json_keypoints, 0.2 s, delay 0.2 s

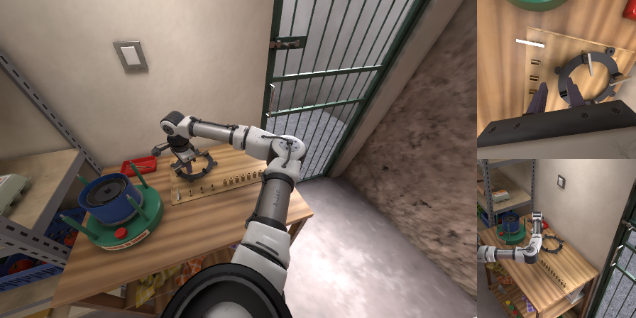R 753 128 124, 8 4 -100, 83 55 9, 36. Base. Camera 252 -14 615, 72 -12 -68, -16 -99 0
{"arm": {"points": [743.3, 123.0, 243.4, 729.3, 112.8, 121.4, 775.8, 143.8, 126.4]}, "base": [0.0, 0.0, 0.000]}

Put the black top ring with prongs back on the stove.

{"arm": {"points": [793.5, 65.3, 203.8, 781.7, 53.5, 81.7, 825.1, 88.8, 87.0]}}
